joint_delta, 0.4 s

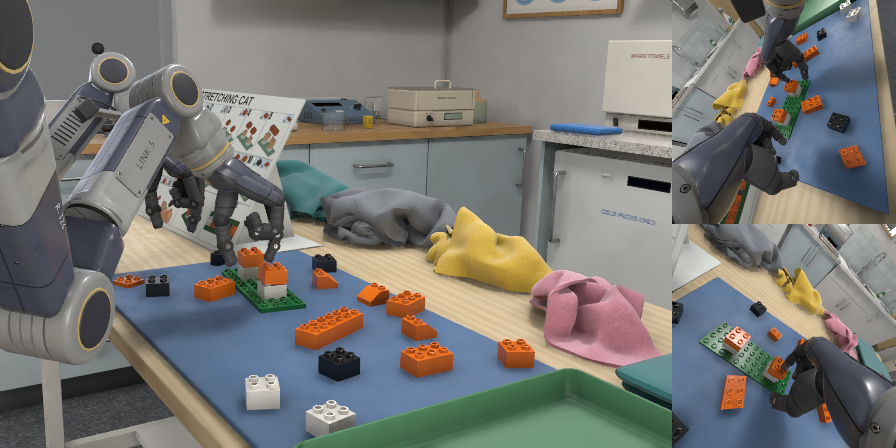R joints -53 33 8 94 -32 -99 37, 447 74 78, -1 0 -100, 100 -7 -1, 24, tips 15 20 124, 15 74 125, 6 44 74, -10 40 66, -21 39 60. L joints 42 24 -15 111 48 -115 -49, 406 262 89, 0 0 -100, -64 77 0, 27, tips 15 -18 124, 15 -76 125, 6 -44 75, -10 -40 66, -22 -40 60. Torso joints 534. Base. Camera 44 -829 338, 50 84 -22, 86 -51 2

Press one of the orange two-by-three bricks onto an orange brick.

R499490501496502512507500t500500500i500499500m500500500r500500500l500500500 L500500500499500500500499t500500500r500500500l500500500 B500500500
